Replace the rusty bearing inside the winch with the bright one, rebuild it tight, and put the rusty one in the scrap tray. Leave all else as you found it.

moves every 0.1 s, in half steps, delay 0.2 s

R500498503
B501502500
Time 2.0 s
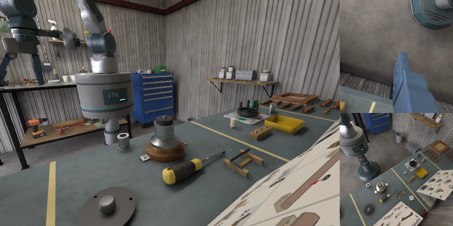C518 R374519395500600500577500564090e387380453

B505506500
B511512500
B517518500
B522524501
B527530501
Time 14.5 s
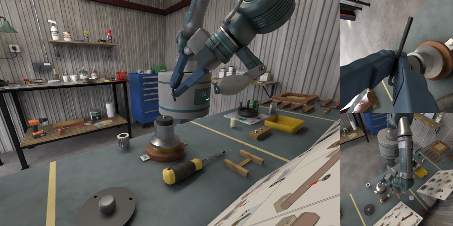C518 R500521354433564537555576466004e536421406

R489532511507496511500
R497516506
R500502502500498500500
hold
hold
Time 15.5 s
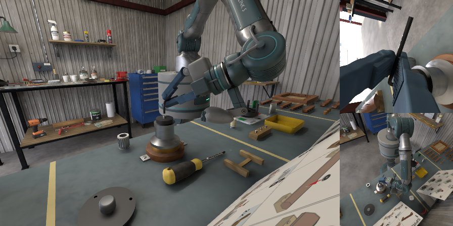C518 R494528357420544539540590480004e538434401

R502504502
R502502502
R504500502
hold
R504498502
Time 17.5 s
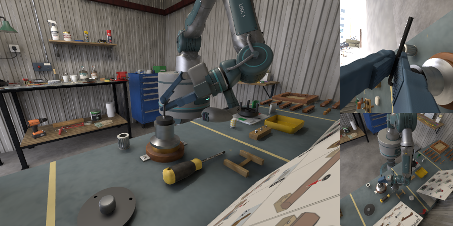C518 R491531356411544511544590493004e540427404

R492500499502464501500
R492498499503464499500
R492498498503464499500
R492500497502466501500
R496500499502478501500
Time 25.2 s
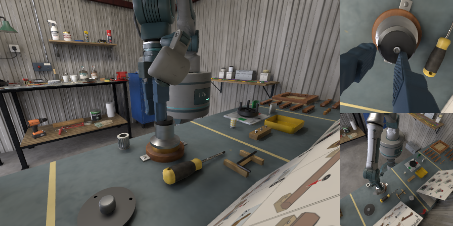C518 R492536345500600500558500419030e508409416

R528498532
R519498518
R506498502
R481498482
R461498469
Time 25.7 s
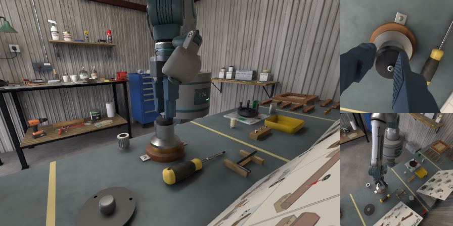C518 R498536349500600499558499419030e511406418

R466498483
R487498505
R510496520
R526496526
R533494533
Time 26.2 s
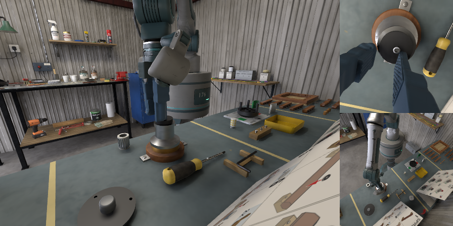C518 R492537345500600500558500419030e508409416

R531494529
R521496515
R507498500
R480498480
R459498471
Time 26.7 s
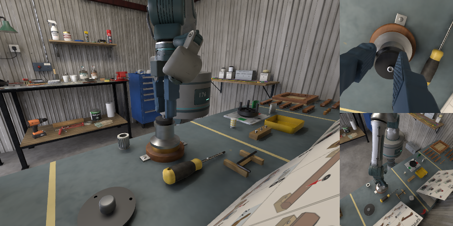C518 R498536349500600500558500419030e511406418

R464498484
R484498506
R508496520
R523496529
R532496535
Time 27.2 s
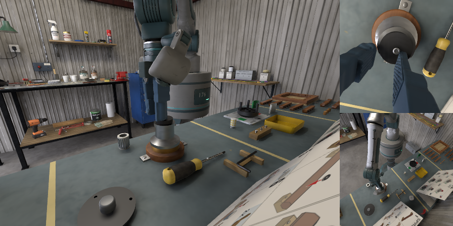C518 R492536345500600500558500419030e508409416

R530496534
R521496519
R506498502
R480498480
R459498468
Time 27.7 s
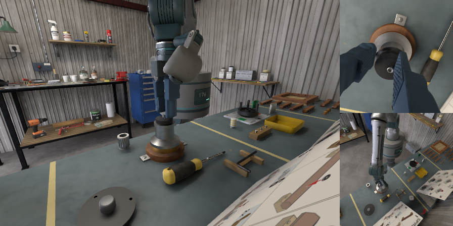C518 R498536349500600499559499419030e512405418

R466500483
R485498504
R509496519
R524498525
R532498530
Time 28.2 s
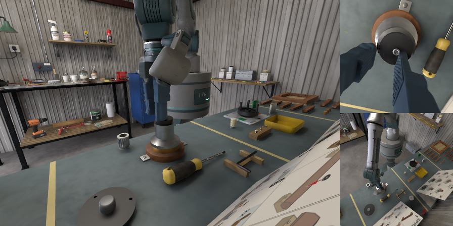C518 R492536345500600500558500419030e508409416

R534498529
R523498516
R506498499
R476494478
R455494470
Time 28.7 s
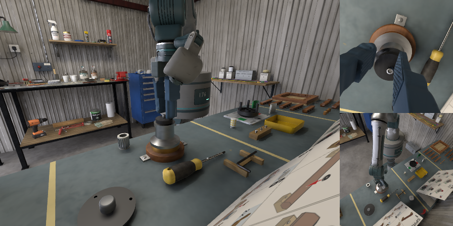C518 R499537349500600499558499419030e512406418

R462496485
R485498504
R512496518
R526496526
R533498533
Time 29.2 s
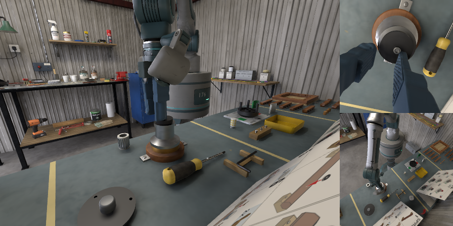C518 R492536345500600500558500419030e508409416

R530498531
R520498520
R505500503
R480500483
R459500471
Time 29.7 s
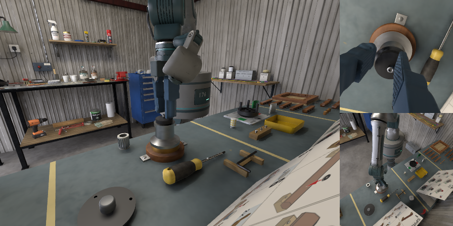C518 R498536349500600499559499419030e511405418

R466498483
R486496502
R510496517
R521496525
R530496531
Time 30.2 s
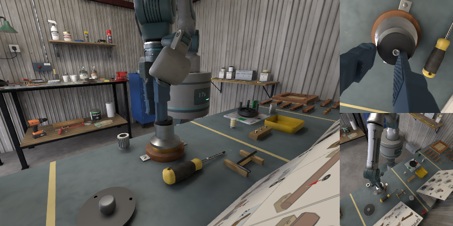C518 R492537345500600500558500419030e508409416

R530496531
R522498518
R509498501
R493496490
R483496486
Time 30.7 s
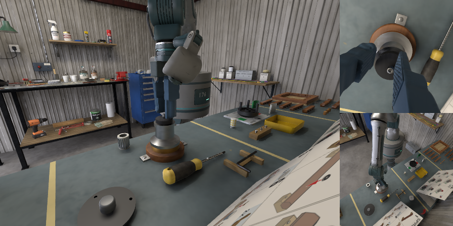C518 R498536349500600499558500419030e511406418

R487496491
hold
hold
hold
R512494487492500494530
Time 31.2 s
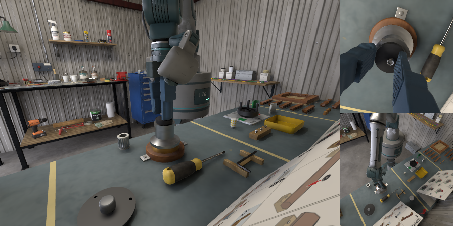C518 R496536347500600500558500419030e510408416

R520494472484500488500
R514498480
R505504496495500497500
R502508501
R498512503
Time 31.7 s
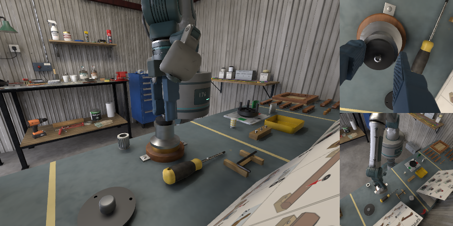C518 R499536343505600493558491419056e510407416

R497510505
R497504508500500500460
R500498507500500500460
R499496504500500500460
R501498503500500500490
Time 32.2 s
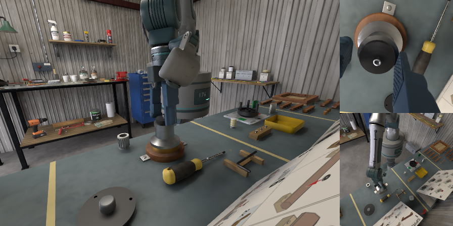C518 R498539343506600492558491419058e509409416

R501498503500500500490
R502492504499496502490
R501488506499488502500
R504490508500468500500
R506494512500446500500
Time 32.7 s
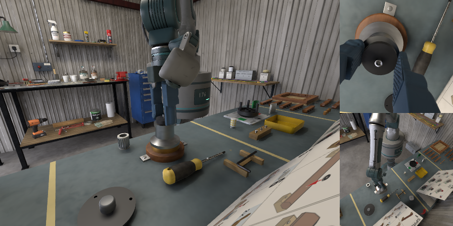C518 R498539343505600492559491420046e509408416

R508494515500430500500
R508492517501422499500
R506494515502426499500
R503496516500438500500
R504496511500462500500
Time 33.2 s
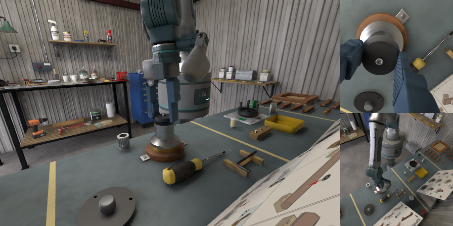C518 R500537345508600496591491460046e509408416

hold
hold
hold
R501474504
R505456505500506500500
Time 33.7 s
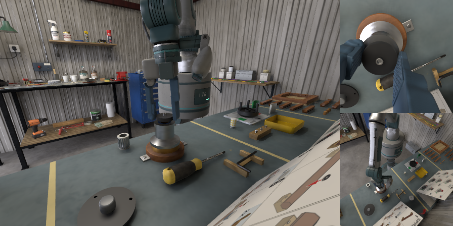C518 R501537347509600499599491489046e509408416

R525466518500526500500
R548492532500548500500
R563512540500560500500
R568526541500566500500
R567538540500568500500
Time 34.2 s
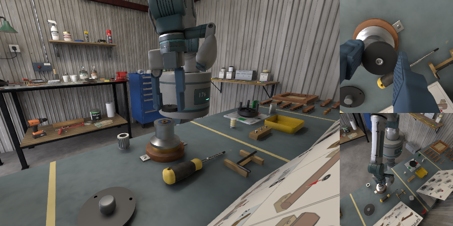C518 R506532350509600497595491470046e513402421

R562548538499566498500
R546566528499548499500
R529580518500530500500
R514586508500514500500
R507580505
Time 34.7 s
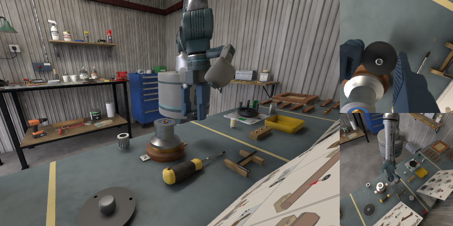C518 R523544360506600493563491423046e522402419

R501556506
R499530504
hold
R499502502498500499515
R500502500498500499514
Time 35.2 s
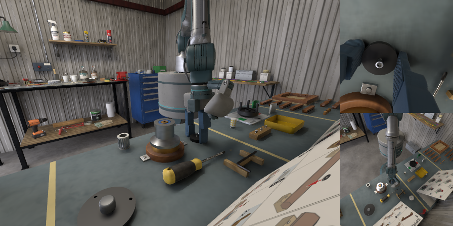C518 R524562361505600493558491419046e523414410

R501502498
hold
hold
hold
hold
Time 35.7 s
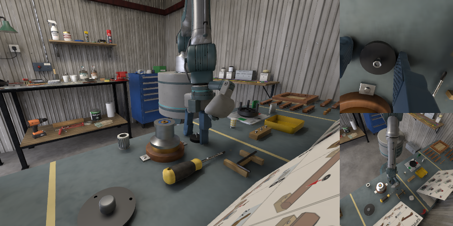C518 R525563360505600493558491419060e523414410

hold
R500474500498500499514
R501444498
R500410500
R496396499
R472404484503500502500
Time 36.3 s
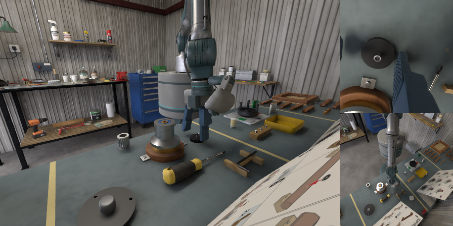C518 R525559360505600492558491419071e523410413

R445426464507500504500
R420454443508500505500
R409480434508500506500
R415504440507500504500
R430522454505500506500
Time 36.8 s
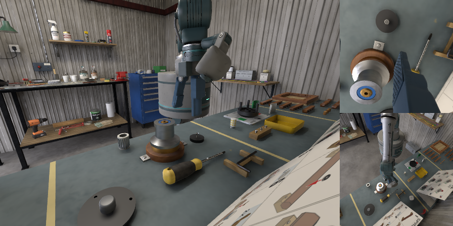C518 R514536352503600495558495419074e519402420

R460536474
R489540492499500502460
R499524504499500502460
R499506509499500502460
R497496508
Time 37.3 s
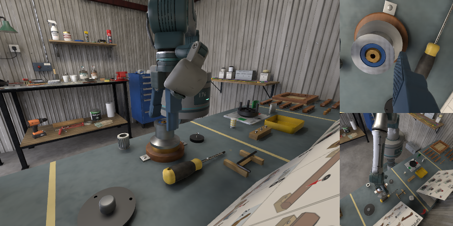C518 R499543341500600500558500419074e512414411

R499496504498500499460
R500496503500500500490
R500496503500500500490
R500496503500500500490
hold
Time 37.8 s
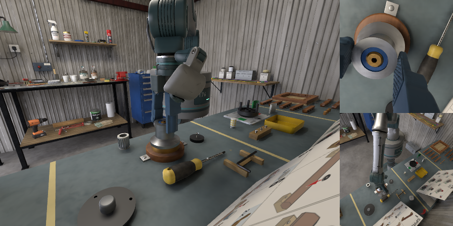C518 R499544342500600500558500419058e511414411

hold
R500470503
R500440500
R500414500
R504404505
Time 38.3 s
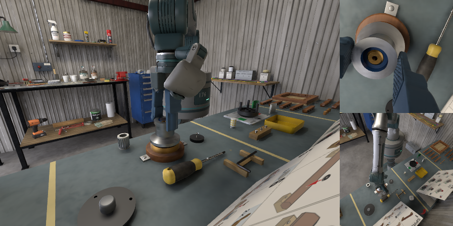C518 R499540342500600500558500419058e511413412

R527420527
R554450551
R575482571
R585502580
R589514585
